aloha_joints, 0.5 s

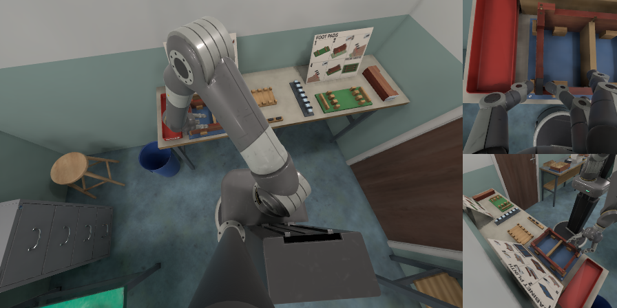R joints -40 44 10 113 98 -31 39, 521 372 116, 49 3 -87, 13 -99 4, 21, tips 0 -24 175, 30 97 176, 0 20 178, -30 97 176. Torso joints 880. Base. Camera -3 154 903, 37 -2 -93, -6 -100 0
[-0.690, 0.761, 0.179, 1.975, 1.718, -0.534, 0.685, 0.14, 0.000, -0.024, 0.175, 0.030, 0.097, 0.176, 0.000, 0.020, 0.178, -0.030, 0.097, 0.176, 0.880, 0.000, 0.000, 0.000]

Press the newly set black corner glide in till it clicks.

[-0.708, 0.770, 0.207, 1.924, 1.829, -0.576, 0.612, 0.19, 0.000, -0.027, 0.175, 0.030, 0.123, 0.158, 0.000, 0.026, 0.178, -0.030, 0.123, 0.158, 0.880, 0.000, 0.000, 0.000]
